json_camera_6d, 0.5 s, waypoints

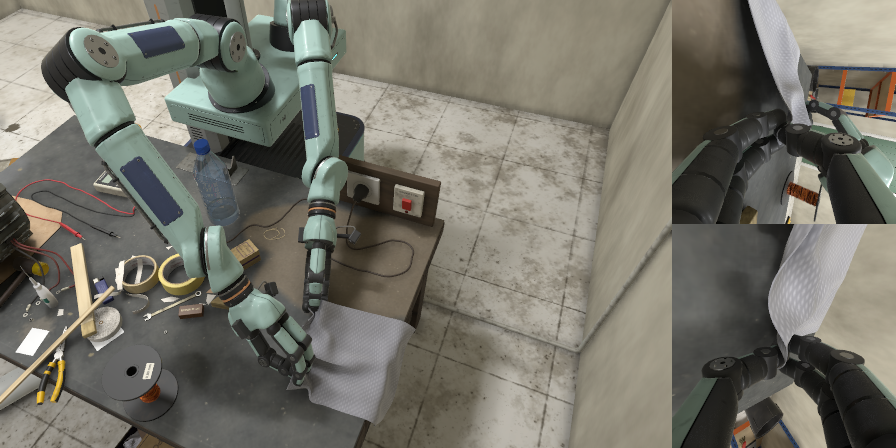R -72 272 900, 55 81 22, 74 -34 -58, 0, tips 0 -5 176, 15 5 177, -15 3 178. L -43 158 987, -7 96 -27, 3 -27 -96, 0, tips 0 0 174, 15 -6 178, -15 -7 179. Camera 1305, -4 -66 -75
{"right": {"position": [-0.072, 0.272, 0.900], "rotation": [0.394, -0.484, 0.782, 0.736, -0.343, -0.583], "gripper": 0.000, "thumb": [0.000, -0.005, 0.176], "index": [0.015, 0.005, 0.177], "middle": [-0.015, 0.003, 0.178]}, "left": {"position": [-0.043, 0.158, 0.987], "rotation": [0.997, 0.075, 0.010, 0.030, -0.272, -0.962], "gripper": 0.000, "thumb": [0.000, 0.000, 0.174], "index": [0.015, -0.006, 0.178], "middle": [-0.015, -0.007, 0.179]}}

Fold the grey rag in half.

{"right": {"position": [-0.128, 0.273, 0.915], "rotation": [0.403, -0.485, 0.776, 0.714, -0.364, -0.598], "gripper": 0.000, "thumb": [0.000, 0.023, 0.158], "index": [0.015, -0.017, 0.165], "middle": [-0.015, -0.020, 0.165]}, "left": {"position": [-0.099, 0.157, 1.000], "rotation": [0.997, 0.077, -0.004, 0.016, -0.255, -0.967], "gripper": 0.000, "thumb": [0.000, -0.025, 0.158], "index": [0.015, 0.017, 0.166], "middle": [-0.015, 0.019, 0.165]}}
